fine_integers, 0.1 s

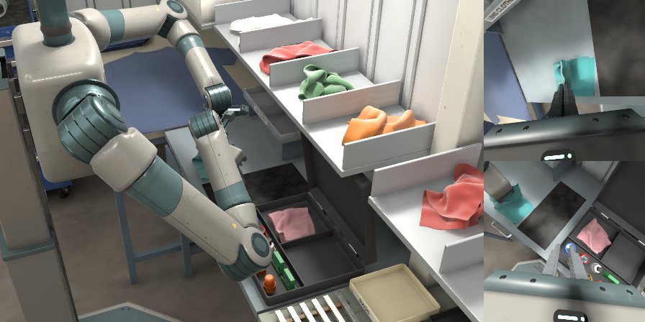R 448 -9 165, 37 22 -91, 50 -86 0, 22. L 474 289 89, 3 40 -91, -9 -91 -40, 3. Base. Camera 7 -1286 1191, 28 77 -58, 94 -35 -2
44785,-948,16539,-28561,-7690,-6343,2175,47382,28907,8857,-27226,1260,-206,270,0,0,0

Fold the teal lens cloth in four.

44280,-3861,16879,-28598,-7696,-6300,2175,47215,26497,7204,-26243,1123,-356,173,7,3,2
